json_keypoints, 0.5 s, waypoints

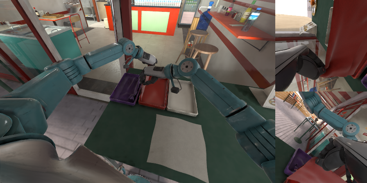R 510 195 187, 5 41 -91, -3 91 41, 0, tips 17 44 122, 18 58 126, 4 52 124. L 690 240 187, 67 16 -72, -23 97 0, 0, tips 14 -45 121, 17 -57 125, 4 -54 123. Base. Head 28 46. Camera 143 38 535, 61 33 -72, 47 -88 0
{"right": {"points": [504.1, 145.2, 296.1, 510.0, 185.9, 182.9, 509.3, 204.1, 191.2], "thumb": [17.1, 43.5, 122.2], "index": [18.4, 58.1, 125.6], "middle": [4.2, 52.2, 124.1]}, "left": {"points": [609.0, 221.0, 273.9, 687.7, 250.0, 187.5, 692.3, 230.5, 187.5], "thumb": [13.6, -45.1, 121.2], "index": [17.1, -57.4, 125.1], "middle": [4.2, -54.1, 122.5]}, "base": [0.0, 0.0, 0.000], "head": [0.489, 0.804]}

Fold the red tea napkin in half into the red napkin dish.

{"right": {"points": [528.5, 155.0, 290.2, 539.4, 201.3, 179.5, 539.6, 219.0, 188.7], "thumb": [19.3, 67.5, 110.0], "index": [20.1, 36.3, 116.2], "middle": [4.8, 45.1, 120.4]}, "left": {"points": [632.1, 233.2, 261.6, 719.3, 263.9, 184.5, 723.9, 244.5, 184.4], "thumb": [19.1, -66.3, 110.2], "index": [19.7, -36.4, 115.7], "middle": [5.0, -49.9, 120.4]}, "base": [-0.1, 0.4, 0.000]}
